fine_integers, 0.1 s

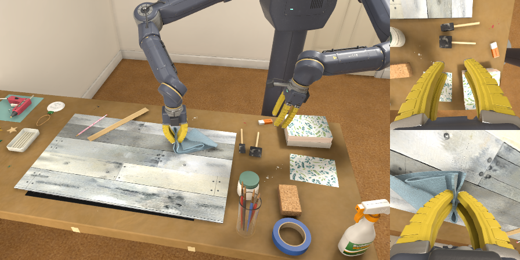R 417 -599 781, 0 0 -100, -6 -100 0, 3. L 486 -209 889, -7 -25 -97, -97 24 0, 42. Camera 1334 -637 1607, -76 10 -65, 14 99 -1
41664,-59878,78088,-31396,944,33,316,48620,-20949,88874,18028,-22997,2362,4150

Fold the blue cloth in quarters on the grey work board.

41751,-59426,80859,-31394,1166,14,74,48619,-20940,88879,18028,-22997,2364,4032
